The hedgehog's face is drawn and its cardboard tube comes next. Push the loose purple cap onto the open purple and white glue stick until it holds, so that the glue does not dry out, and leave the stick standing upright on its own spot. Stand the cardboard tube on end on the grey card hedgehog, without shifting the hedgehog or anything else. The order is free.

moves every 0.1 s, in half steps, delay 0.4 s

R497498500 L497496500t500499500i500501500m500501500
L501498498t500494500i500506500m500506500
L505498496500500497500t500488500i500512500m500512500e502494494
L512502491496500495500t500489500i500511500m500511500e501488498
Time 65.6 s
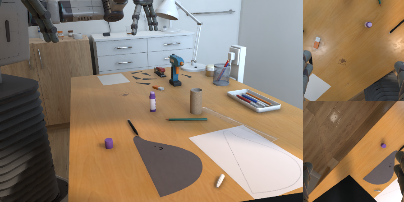C521 R430514379498600500547501588126t500425646i512574647m488574647e350495349 L490520493501600500452500412126t500575645i512426647m488426647e448502571

L519506489496500492500t500491500i500511500m500511500e501486498
L528510484495500491500t500493500i500511500m500511500e502486494
L536508477493500487500t500494500i500511500m500511500e504490488
L541512473492500484500t500494500i500504500m500504500e507500481
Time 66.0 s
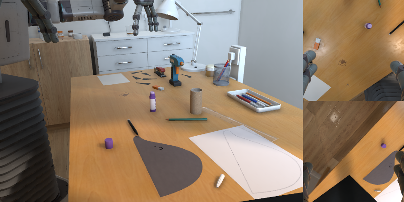C521 R430514379498600500547501588126t500425646i512574647m488574647e350495349 L492521492503600498452500412108t500563646i512438647m488438647e448500571

L546514470492500484500t500494500i500504500m500504500
L551516466491500483500t500501500i500501500m500501500
L554518466491500483500t500497501i500507500m500507500
L555516464489500481500t500500499i500502500m500502500
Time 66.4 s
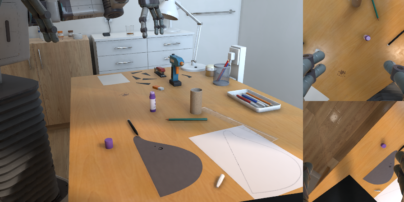C521 R430514379498600500547501588126t500425646i512574647m488574647e350495349 L502524487513599494452501412090t500555646i512448647m488448647e449499569

L550514468489500481500t500498500
L546514473491500483500t500489500i500507500m500507500
L542514475492500484500t500497500i500499500m500499500
L536512477493500487500t500495500i500502500m500502500
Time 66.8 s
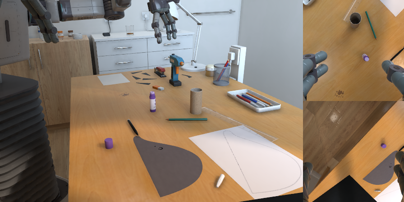C521 R430514379498600500547501588126t500425646i512574647m488574647e350495349 L514529479525596487452500412084t500553646i512452647m488452647e451501564

L530508480494500488500t500503500i500496500m500496500
L521504486495500491500t500502500
L511502493496500495500
L504498498t500501499
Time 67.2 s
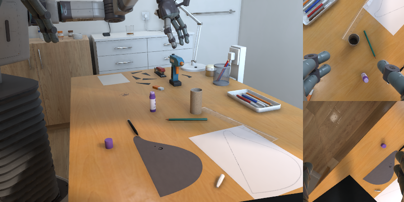C521 R430514379498600500547501588126t500425646i512574647m488574647e350495349 L524532473535592481452500412076t500548646i512454647m488454647e452504561

hold
L498496499
hold
hold
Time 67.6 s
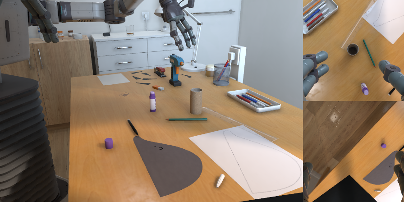C521 R430514379498600500547501588126t500425646i512574647m488574647e350495349 L527533472538590480452500412081t500550646i512452647m488452647e452505560

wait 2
L494494501
hold
L496494502
hold
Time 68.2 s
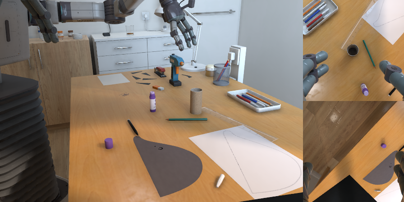C521 R430514379498600500547501588126t500425646i512574647m488574647e350495349 L527533471538590480452500412081t500550645i512452647m488452647e452505559

L497496500
R497498500 L497498500
R498510499e508514499 L500508500e507534485
R500528497e512530494 L501526498e513574477
R501546498502500501500e514548488 L501550498502500501500e516602472
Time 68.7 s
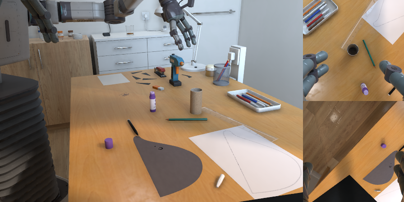C521 R430514379498600500547501588126t500425646i512574647m488574647e350495349 L527533471538590480452500412081t500550645i512452647m488452647e452505560

R503552500502500501500e513550487 L501554498e515608474
R501552498e511548486 L500552500e512604474
R496540499500500500500e510542487 L496540502500500500500e513588477
R493532502e511540489 L495532504e514578478
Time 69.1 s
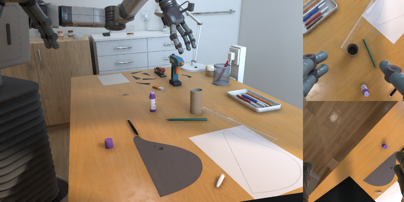C521 R430522379498600501547500588126t500425646i512574647m488574647e351501347 L527541471537591480452500412081t500550645i512452647m488452647e454519557

R495532504e513542487 L496532499e515578474
R497532500e514540488 L498532499e516578472
R497534500e513540487 L497532500e516584469
R496526502e513538487 L496522502e517586462
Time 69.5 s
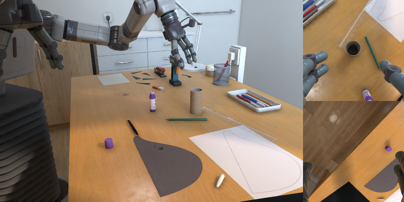C521 R431531378497600501547501588126t500425646i512574647m488574647e352511343 L527550471537591480452500412081t500550645i512452647m488452647e456539553

R493510502498500499500e515532491 L495508504500500497500e516578457
R493494502 L495490504e507546462
R493488502500500497500 Le500512477
hold
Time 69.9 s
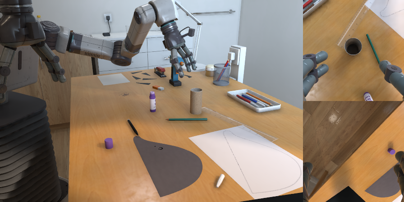C521 R430540378497600501547501588126t500425646i512574647m488574647e354519340 L527559471537591480452500412081t500550645i512452647m488452647e460558548

hold
hold
L501502498e504496501
R499500502 Le506476522
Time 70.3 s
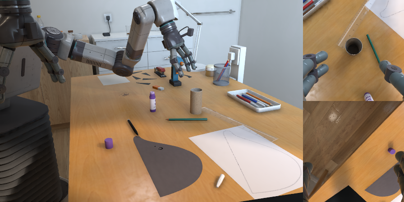C521 R429538379499600500547500588126t500425646i512574647m488574647e354520339 L526556472539590479452500412081t500550645i512452647m488452647e460564544

Le507456541
Le506446545
L497498500e505446539
Le503446532
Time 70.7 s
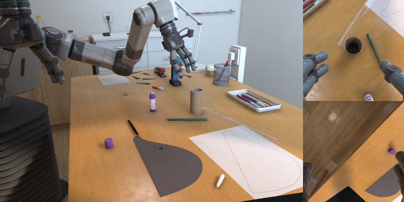C521 R430539378498600500547501588126t500425646i512574647m488574647e354521339 L527558471538590480452501412081t500550645i512452647m488452647e461562546

Le501446528
Le500448526
Le498452522
Le498452516
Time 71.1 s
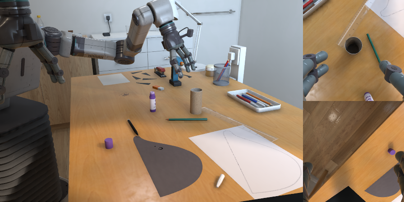C521 R430539379499600500547501588126t500425646i512574647m488574647e354521339 L527557471538590480452501412081t500550645i512452647m488452647e462549556

Le497456513
L496498502
hold
hold
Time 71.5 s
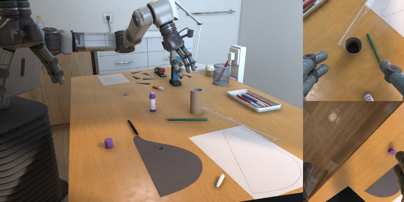C521 R430539379499600500547501588126t500425646i512574647m488574647e354521339 L527557471538590480452501412081t500550645i512452647m488452647e461538562

hold
L498500499t500498500
L501502498t500494500i500504500m500504500
L504508498
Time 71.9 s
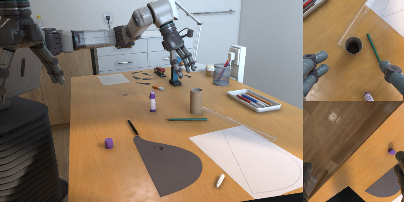C521 R430539379499600500547501588126t500425646i512574647m488574647e354521339 L527557472538590480452501412081t500550645i512452647m488452647e461535563

L506512495i500504500m500504500
L508516493i500504500m500504500
L511520493t500499500i500504500m500504500
L512524494t500499500i500501500m500501500
L513526493t500492500i500505500m500505500
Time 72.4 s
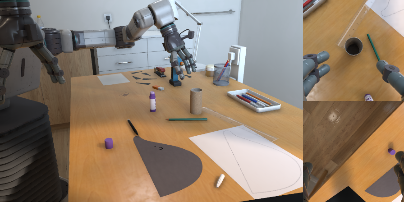C521 R430539379499600500547501588126t500425646i512574647m488574647e354521339 L528559471538590480452501412073t500545645i512455647m488455647e461535563

L513528493t500498500i500502500m500502500e504506485
L512532491t500493499i500506499m500506499
L511530493t500502500i500499500m500499500
L509532495
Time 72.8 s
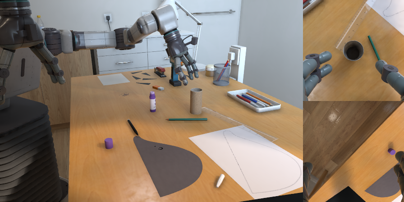C521 R430539379499600500547501588126t500425646i512574647m488574647e354521339 L531565469538590480452501412067t500542645i512458647m488458647e462538561

L508528496
L505526496
L505520496
L502514497
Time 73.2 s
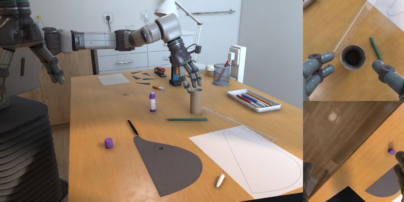C521 R430539379499600500547501588126t500425646i512574647m488574647e354521339 L534573467538590480452501412063t500540645i512460647m488460647e462539559

L501510498
L501506498
hold
hold
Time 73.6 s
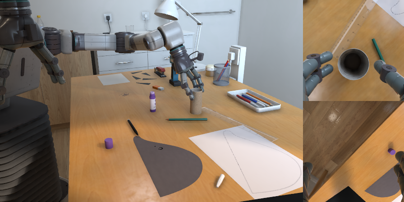C521 R430539379499600500547501588126t500425646i512574647m488574647e354521339 L536578467538590480452501412065t500542645i512459647m488459647e462541558

hold
Lt500495500i500505500m500505500
hold
Lt500495500i500505500m500505500
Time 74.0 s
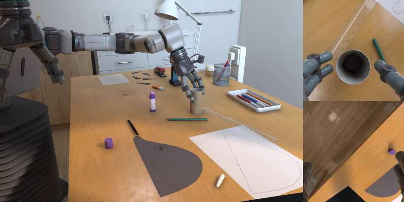C521 R430539379499600500547501588126t500425646i512574647m488574647e354521339 L536579466538590480452501412065t500541645i512459647m488459647e462542558

Lt500495500i500505500m500505500
Lt500495500i500505500m500505500
Lt500495500i500505500m500505500
Lt500495500i500506500m500506500
Lt500495500i500506500m500506500
Lt500495500i500506500m500506500
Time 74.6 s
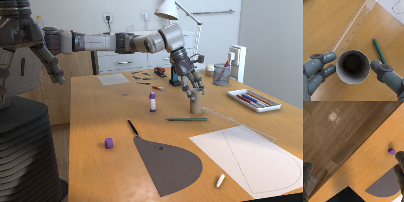C521 R430539379499600500547501588126t500425646i512574647m488574647e354521339 L536579466538590480452501412049t500533645i512467647m488467647e462542558

Lt500495500i500506500m500506500
Lt500495500i500506500m500506500
Lt500494499i500506499m500507499
Lt500499499i500507499m500507499
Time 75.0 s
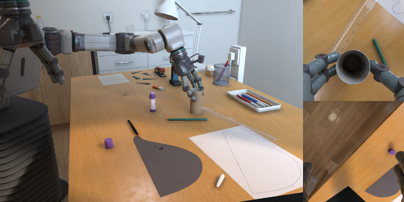C521 R430539379499600500547501588126t500425646i512574647m488574647e354521339 L536579466538590480452501412038t500529646i512474647m488473647e462542558

Li500507499m500507499
Lm500507499
Lt500499499i500507499m500507499
Lm500507499
Lt500499499i500506499
Lt500499500i500506500m500507500
Lt500499500i500506500
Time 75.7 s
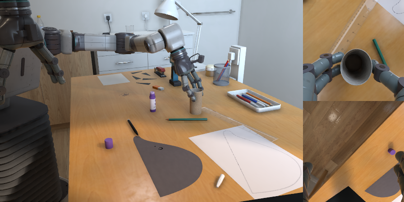C521 R430539379499600500547501588126t500425646i512574647m488574647e354521339 L536579466538590480452501412037t500534646i512481647m488480647e462542558

Lt500499500i500507499m500507499
Lt500499500i500508499m500509499
Lt500499500i500508499
Lt500499500i500508499m500508499
Li500508499m500503499
Lt500499499i500509498
Li500504498m500505498
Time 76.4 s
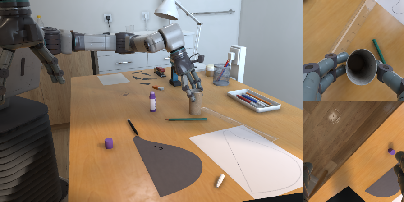C521 R430539379499600500547501588126t500425646i512574647m488574647e354521339 L536579466538590480452501412036t500538646i512486648m488484648e462542558

Lt500494499i500506497m500507497
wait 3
L497496500m500505499
L497492500i500504499
L497486500t500494500m500504499
L497480500
R497496500 L497474500
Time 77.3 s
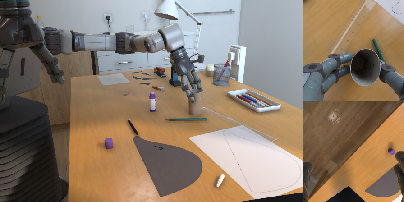C521 R430539379499600500547501588126t500425646i512574647m488574647e354521339 L536579466538590480452500412035t500540646i512490647m488488647e462542558

L497470500t500495499
L497468498e506486489
L496466495
L495466491500502500500
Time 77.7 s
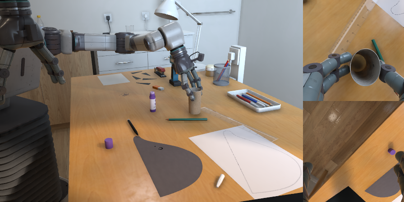C521 R430539379499600500547501588126t500425646i512574647m488574647e354521339 L536576466538590480452501412035t500541646i512489647m488488647e462541558

L492470484
L488480473499504502500
L485486461497506500500
L481492453498508499500
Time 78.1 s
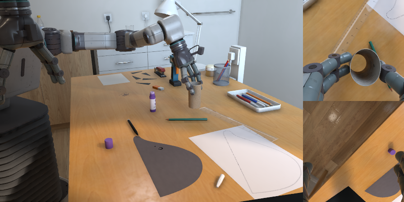C521 R430539379499600500547501588126t500425646i512574647m488574647e354521339 L535569465538590479452501413035t500541645i512489647m488488647e463538556

L479494446500508500500
L478496443499508502500e510498452
L476496439497510500500e507496455
L475496438498510499500
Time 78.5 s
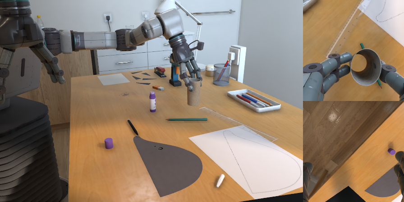C521 R430539379499600500547501588126t500425646i512574647m488574647e354521339 L533567458537590477449499414035t500541645i512489647m488488647e465538551

L475500440498510499500
L475498438497510500500
L475496435497510500500
L475494435497510500500
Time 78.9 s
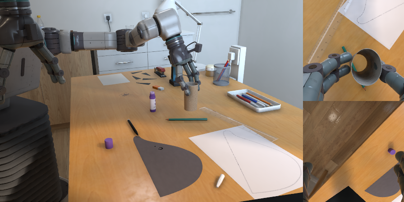C521 R430539379499600500547500588126t500425646i512574647m488574647e354521339 L529566445535590474443499418035t500541645i512489647m488488647e466537542

L476494439497510500500e502494446
L478496437498510499500e500492442
L478498437500510500500e498496440
R499498502 L476498439499510502500e495500441
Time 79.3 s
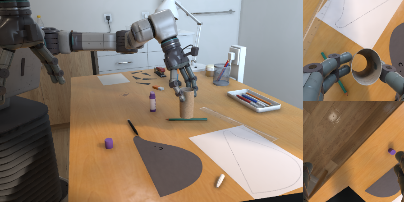C521 R430539379499600500547501588126t500425646i512574647m488574647e354521339 L523566431533590470437497423035t500541645i512489647m488488647e467538532

L477498442497510500500e493500444
L477494444497508500500e492498445
L476496449498508499500e490498447
L478500450498508499500
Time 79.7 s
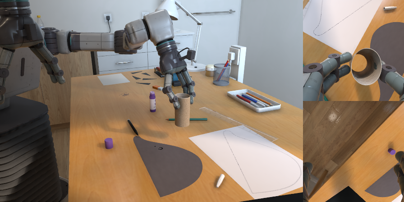C521 R430539379499600500547501588126t500425646i512574647m488574647e354521339 L518567415529590467430496428035t500541645i512489647m488488647e467536521

L481500455497508500500
L482506461
L484510468498504499500
L485514473
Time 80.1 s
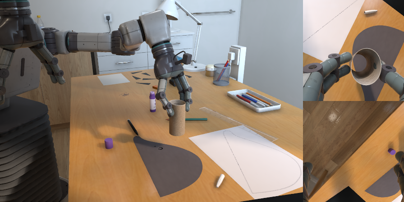C521 R430539379499600500547500588126t500425646i512574647m488574647e354521339 L514566403527589465426496433035t500541645i512489647m488488647e465535511

L487518480500502500500
L489518484
L493516487
L493512489
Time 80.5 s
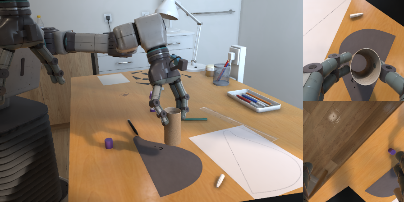C521 R430539378499600500547500588126t500425646i512574647m488574647e354521339 L510569394526589463424495436035t500541645i512489647m488488647e463536504

L494510495
L496506499
L497502500
L497500500
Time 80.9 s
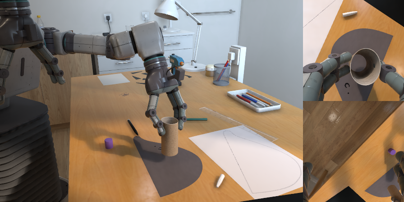C521 R430539379499600500547500588126t500425646i512574647m488574647e354521339 L509573390525589463423495436035t500541645i512489647m488488647e462538501

hold
hold
hold
hold
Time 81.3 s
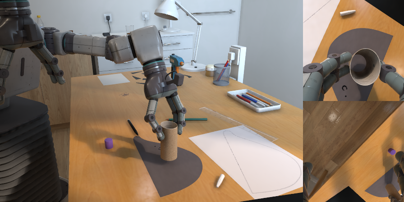C521 R430539379499600500547500588126t500425646i512574647m488574647e354521339 L508575390525589463423495436035t500541645i512489647m488488647e461539500

hold
L499496504
hold
L499496504
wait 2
L499498502
L499500502
L499502502
L499502502
L498504503
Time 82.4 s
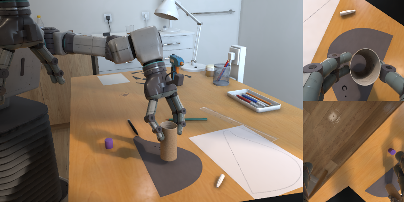C521 R430539379499600500547500588126t500425646i512574647m488574647e354521339 L508575390525589463423495436035t500541645i512489647m488488647e461539501

L498506503e500500497
L499506504
L499506504
L499506504
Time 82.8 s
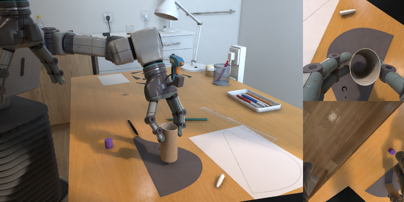C521 R430539378499600500547500588126t500425646i512574647m488574647e354521339 L508576390525589463423495436035t500541645i512489647m488488647e461540501

L499506504
hold
L499500504
hold
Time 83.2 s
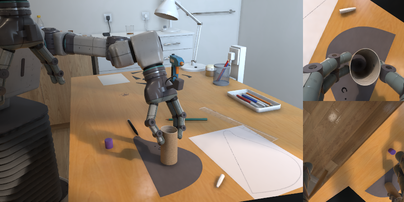C521 R430539378499600500547500588126t500425646i512574647m488574647e354521339 L508578390525589463423495436035t500541645i512489647m488488647e462540501

hold
Lt500495500i500503499m500503499
Lt500499500i500492501m500492501
Lt500508501i500472502m500474502
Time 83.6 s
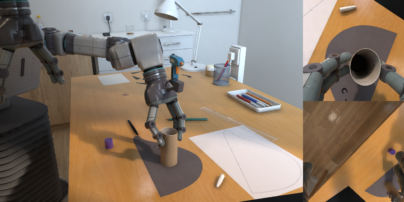C521 R430539379499600500547500588126t500425646i512574647m488574647e354521339 L509579390525589463423495436035t500541645i512489647m488488647e462540502

Lt500513500i500465500m500468501
Lt500513500i500472499m500467498
L499496502i500478497
Lm500488498
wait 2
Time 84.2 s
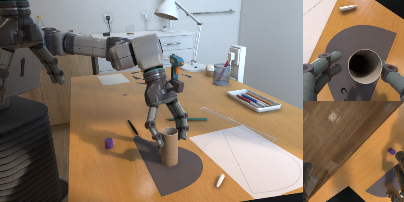C521 R430539378499600500547500588126t500425646i512574647m488574647e354521339 L509580390525589463423495436071t500550646i512462649m488462649e462540502

Li500499500
hold
hold
hold
